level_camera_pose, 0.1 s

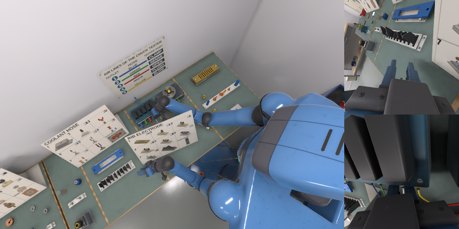R -180 1111 367, -38 91 -16, 75 41 52, 16. L -244 1052 -11, -79 58 -20, 39 74 55, 27. Base. Camera 1157, -4 94 33, 100 5 0
R455778342462591484575541552016 L439763247421558480539574555027 B500500500

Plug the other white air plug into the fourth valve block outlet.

R455778341462591484575541553027
